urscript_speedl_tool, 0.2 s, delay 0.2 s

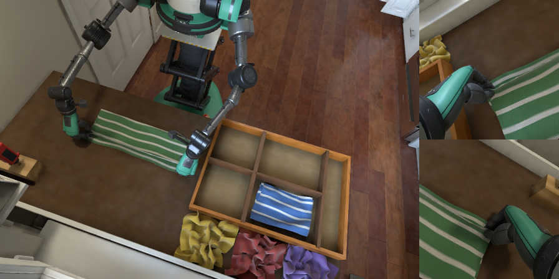R -458 1013 552, 33 92 21, -23 30 -93, 0, tips 14 42 124, 21 51 126, 3 48 125, -13 48 122, -28 50 110. L -52 1014 414, -14 92 37, 34 -30 89, 0, tips 15 -43 124, 22 -54 127, 4 -50 126, -13 -49 122, -28 -50 109. Base. Camera 1764, 6 88 47, 100 -7 0

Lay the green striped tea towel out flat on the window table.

speedl(in_tool([0.000, 0.000, 0.000, 0.00, 0.00, 0.00]), a=5) # right
rq_move(160) # right
set_thumb([0.000, -0.012, 0.002]) # right
set_index([0.000, 0.020, -0.006]) # right
set_middle([0.007, 0.025, -0.006]) # right
set_ring([-0.002, -0.004, -0.005]) # right
set_little([0.008, 0.013, -0.002]) # right
speedl(in_tool([0.000, 0.000, 0.000, 0.00, 0.00, 0.00]), a=5) # left
rq_move(162) # left
set_thumb([0.001, 0.008, 0.001]) # left
set_index([-0.001, -0.007, -0.001]) # left
set_middle([-0.001, -0.010, -0.003]) # left
set_ring([0.000, 0.000, 0.000]) # left
set_little([0.001, 0.008, -0.001]) # left
set_base([0.000, 0.000, 0.00])
